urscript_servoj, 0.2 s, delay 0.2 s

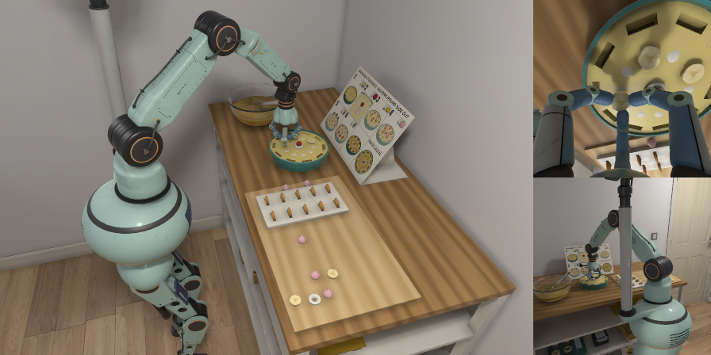R joints -23 41 91 -2 44 75, 510 217 72, 0 0 -100, 64 -77 0, 22, tips 0 -22 132, 16 9 132, -15 10 132. Torso joints 320. Base. Camera 104 -980 921, 21 74 -63, 96 -27 0
servoj([-0.3995, 0.7221, 1.5819, -0.0435, 0.7701, 1.3035])
rq_move(215)
set_thumb([0.000, -0.022, 0.132])
set_index([0.016, 0.009, 0.132])
set_middle([-0.015, 0.010, 0.132])
set_torso([0.320])
set_base([0.000, 0.000, 0.0000])

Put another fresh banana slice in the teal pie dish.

servoj([-0.3968, 0.7615, 1.5854, -0.0458, 0.7273, 1.2952])
rq_move(241)
set_thumb([0.000, -0.019, 0.131])
set_index([0.013, 0.007, 0.130])
set_middle([-0.012, 0.008, 0.130])
set_base([0.000, 0.000, -0.0001])
